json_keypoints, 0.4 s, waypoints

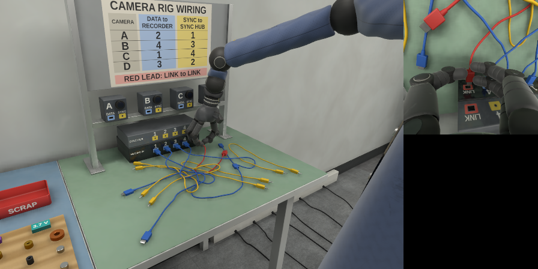R 930 -211 835, 12 17 -98, -5 99 16, 7, tips 0 -18 159, 15 8 162, -15 15 160. Base. Camera 63 336 1296, 78 -50 -38, -53 -85 2
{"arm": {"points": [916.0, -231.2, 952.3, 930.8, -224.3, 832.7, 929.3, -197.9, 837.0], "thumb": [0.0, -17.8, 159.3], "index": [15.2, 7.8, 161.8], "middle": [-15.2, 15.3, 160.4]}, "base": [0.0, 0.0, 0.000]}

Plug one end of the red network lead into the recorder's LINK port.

{"arm": {"points": [925.9, -232.2, 948.9, 942.1, -221.9, 830.0, 941.3, -202.2, 833.3], "thumb": [0.0, -0.1, 148.1], "index": [15.2, -7.9, 151.7], "middle": [-15.2, 1.2, 153.0]}, "base": [0.3, 0.0, 0.000]}
